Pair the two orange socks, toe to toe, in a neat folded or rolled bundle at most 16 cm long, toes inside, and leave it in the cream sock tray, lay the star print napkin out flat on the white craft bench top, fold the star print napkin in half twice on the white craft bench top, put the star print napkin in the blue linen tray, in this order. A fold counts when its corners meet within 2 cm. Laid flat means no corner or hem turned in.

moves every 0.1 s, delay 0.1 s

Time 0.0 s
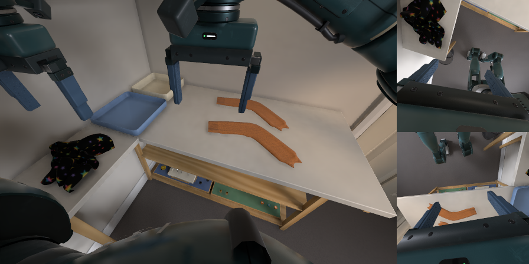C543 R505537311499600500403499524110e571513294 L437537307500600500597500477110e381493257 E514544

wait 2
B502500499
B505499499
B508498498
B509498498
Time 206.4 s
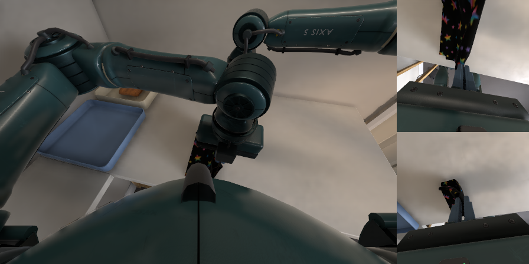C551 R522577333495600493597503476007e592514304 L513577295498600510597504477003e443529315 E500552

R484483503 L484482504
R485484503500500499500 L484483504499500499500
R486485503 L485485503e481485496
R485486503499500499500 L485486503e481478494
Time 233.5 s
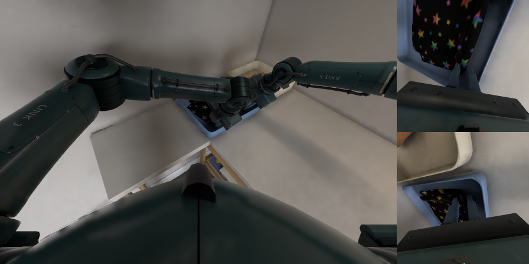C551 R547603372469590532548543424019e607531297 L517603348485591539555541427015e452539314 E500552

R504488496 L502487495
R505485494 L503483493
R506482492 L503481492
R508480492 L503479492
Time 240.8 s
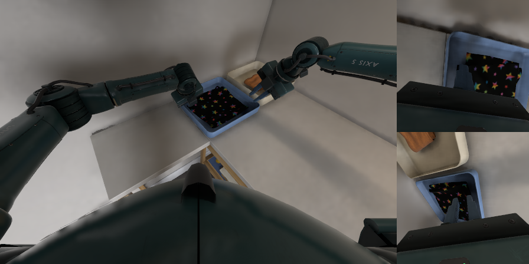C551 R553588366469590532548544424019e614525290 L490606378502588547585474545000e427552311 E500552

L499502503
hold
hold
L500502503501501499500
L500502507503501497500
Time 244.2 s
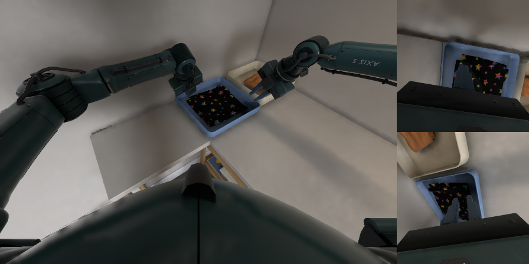C551 R553588366469590532548544424019e614525289 L490595380502589545585475546000e427546312 E500552

R493499510505489491500 L496496497499499499500
R493499510505488491500 L496496497
R494499511505488491500 L496496497
R493500511504488491500 L496495497
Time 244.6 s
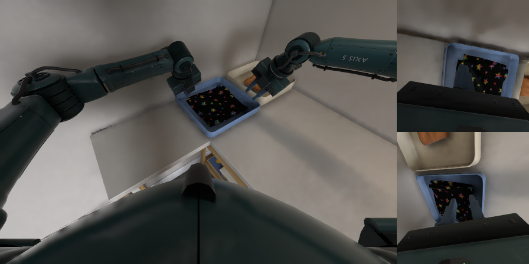C551 R550587370474591533563542435029e610524293 L489594379502590544585474547000e425546312 E500552

R492500511505488491500 L495495496
R492499511505488491500 L495495496499500500500
R492499512505488491500 L496496497
R492499512506487491500 L496495498499500499500
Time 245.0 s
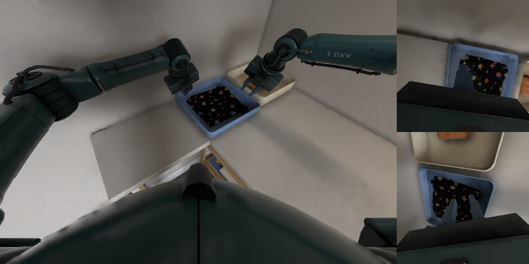C551 R547587375480591535579536450029e605523298 L487592377502590544585475547000e423545311 E500552

R492500512506487491500 L495495498
R492500513506487490500 L495495497
R491500514505487490500e483495510 L496496497
R491500514505487490500 L496497498499500500500
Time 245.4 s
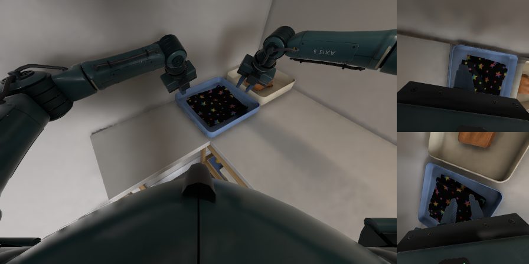C551 R544587380486591540591528470029e599523302 L485590376503590543584474547000e420544311 E500552

R491499515506486491500 L497498498
R491499515506486491500
R490500514506486492500
R489502513506486493500
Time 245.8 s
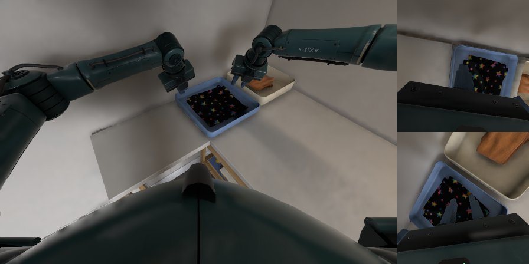C551 R540587386490589544598516491029e593522306 L484589376503591542584475547000e419544311 E500552

R490503513506486494500
R490503513506485494500
R490504513506485494500
R489506513506486494500
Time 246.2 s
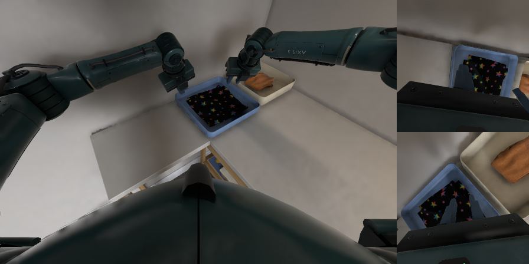C551 R535588392489586550599505513029e588524308 L484589376503591542584475547000e419544311 E500552

R490508514506487494500
R490509514506487494500
R490510514505487494500
R489512513505487495500
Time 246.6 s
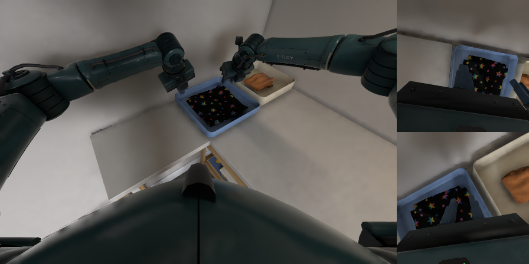C551 R531591398486583554594495533029e583527310 L484589376503591542584475547000e419544311 E500552

R490517513504490496500
R491519513503493497500
R494512508502496498500
hold
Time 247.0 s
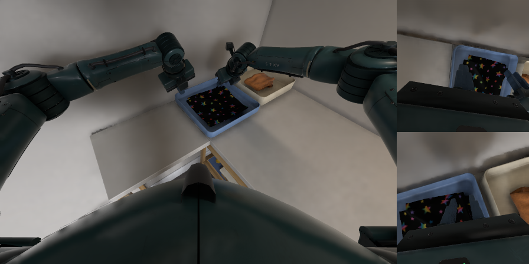C551 R527598404482581556587486547029e577533312 L484589376503591542584475547000e419544311 E500552

hold
hold
hold
R499505502
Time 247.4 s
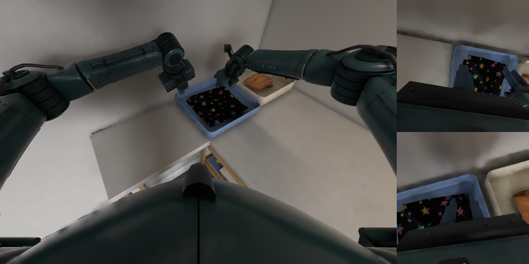C551 R526599404482581557587485548029e576534313 L484589376503591542584475547000e419544311 E500552

R498510503
R497513502
R498511502
R499507501
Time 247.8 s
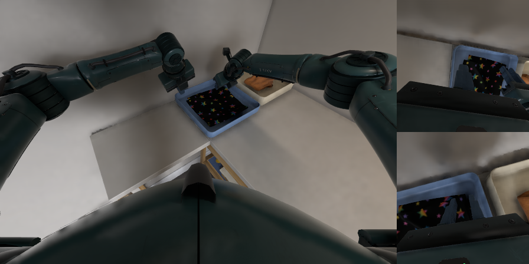C551 R525602405482581557587486548029e574537313 L484589376503591542584475547000e419544311 E500552

R500503501
hold
hold
R501501500500500500490
R501501501
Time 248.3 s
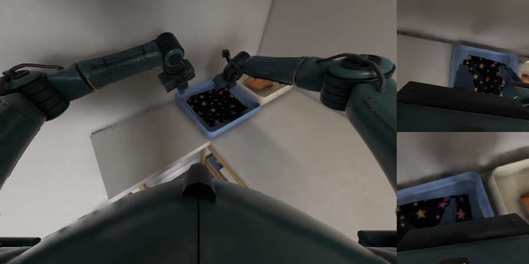C551 R525604405482581557587485548029e573538313 L484589376503591542584475547000e419544311 E500552

hold
hold
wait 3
R500500500500500500490
hold
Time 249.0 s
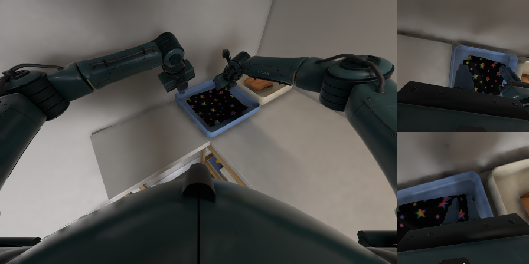C551 R525605406482581557587485548019e573538313 L484589376503591542584475547000e419544311 E500552

R501500501
hold
hold
hold
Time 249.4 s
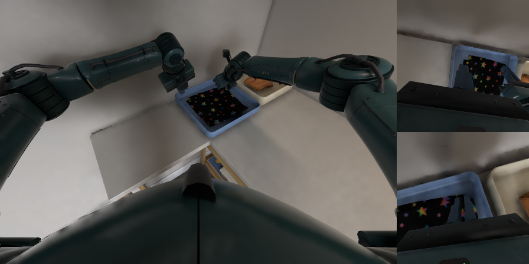C551 R526605406482581557587485548009e573538313 L484589376503591542584475547000e419544311 E500552

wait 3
R500500500500500500495
R500500500500500500495
hold
hold
